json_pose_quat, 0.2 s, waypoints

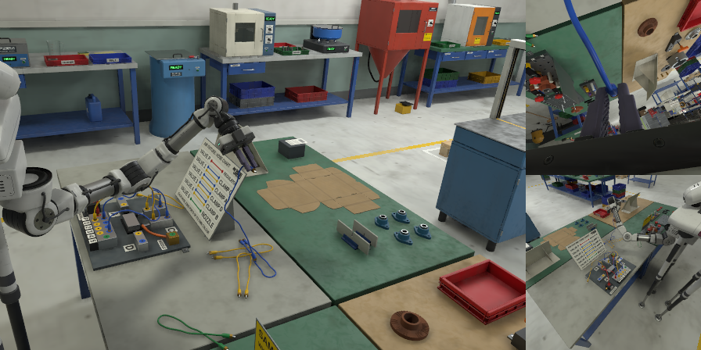R 871 24 421, 32 -65 -69, 95 22 23, 13. Base. Camera 405 -1191 1003, 35 83 -43, 93 -36 5
{"arm": {"position": [0.871, 0.024, 0.421], "rotation": [0.366, 0.604, 0.691, -0.152], "gripper": 0.013}, "base": [0.000, 0.000, 0.000]}

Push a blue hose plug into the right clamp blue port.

{"arm": {"position": [0.868, 0.027, 0.430], "rotation": [0.372, 0.607, 0.688, -0.145], "gripper": 0.000}}
